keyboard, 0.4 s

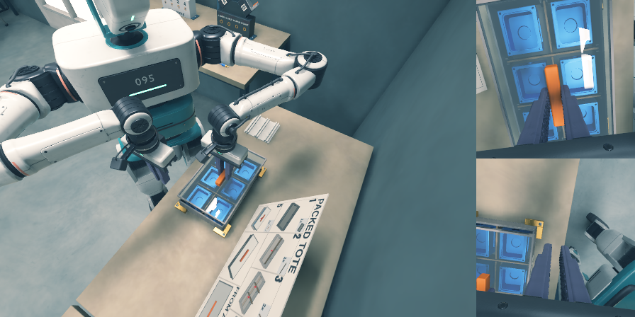R -200 605 332, 0 100 0, -86 0 51, 13. L -16 662 382, 0 100 0, -86 0 51, 17. Base. Camera 1629, 4 83 56, 100 -4 0

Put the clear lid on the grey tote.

L> a5 f2 s6 x17
